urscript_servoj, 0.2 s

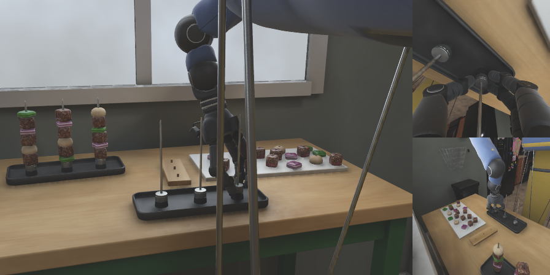R joints 83 14 -129 88 -65 9 -138, 617 -105 43, -32 -19 -93, 53 -85 -1, 27, tips 0 -25 176, 15 24 178, -15 24 178. Torso joints 944. Camera -246 346 414, 89 -38 -26, -39 -92 2
servoj([1.4490, 0.2415, -2.2441, 1.5386, -1.1407, 0.1641, -2.4017])
rq_move(210)
set_thumb([0.000, -0.025, 0.176])
set_index([0.015, 0.024, 0.178])
set_middle([-0.015, 0.024, 0.178])
set_torso([0.944])

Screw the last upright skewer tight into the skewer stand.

servoj([1.4436, 0.2456, -2.2357, 1.5322, -1.1474, 0.1684, -2.3660])
rq_move(222)
set_thumb([0.000, -0.024, 0.176])
set_index([0.015, 0.019, 0.178])
set_middle([-0.015, 0.020, 0.178])
